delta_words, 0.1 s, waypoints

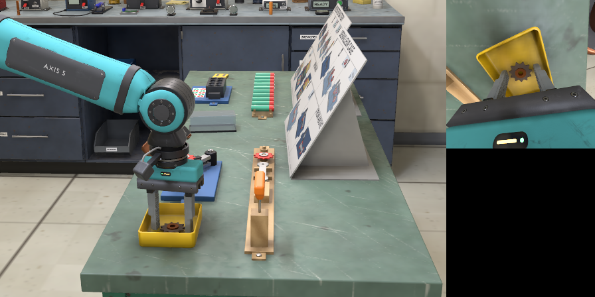R -100 539 1139, 0 100 0, -97 0 24, 53. Camera 556, 0 33 94, 100 1 0

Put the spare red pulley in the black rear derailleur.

R up 47 away 4 tipaway 0 open 11
